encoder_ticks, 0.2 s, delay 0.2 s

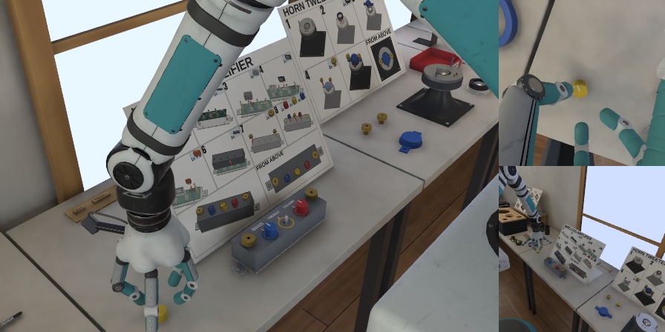R joints -27 40 110 0 30 144, 502 227 859, 0 0 -100, -44 -90 0, 43, tips 0 -30 147, 113 -37 129, 18 24 147, -18 24 147, -112 -37 130. Torso joints 728. Base. Camera 14 549 1505, 55 -60 -58, -73 -68 0
1740,2504,3295,2047,2394,3681,43,0,-30,147,113,-37,129,18,24,147,-18,24,147,-112,-37,130,728,0,0,2048

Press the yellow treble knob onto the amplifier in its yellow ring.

1736,2554,3274,2049,2363,3683,44,0,-30,147,113,-37,129,18,24,146,-18,24,147,-113,-37,129,728,0,0,2048
